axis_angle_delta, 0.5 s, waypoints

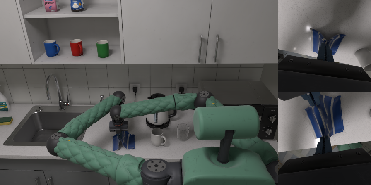R 606 480 1012, 16 1 -99, 7 -100 0, 4. L 714 489 1012, -15 -1 -99, 7 -100 0, 3. Camera -633 254 2027, 87 7 -49, 6 -100 -3

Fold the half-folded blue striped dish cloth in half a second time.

right position: -1.8 -1.9 6.0; rotation: -0.01 0.01 1.00 19.4; gripper: 0.5
left position: -2.7 1.6 6.0; rotation: 0.01 0.03 1.00 19.3; gripper: 0.5
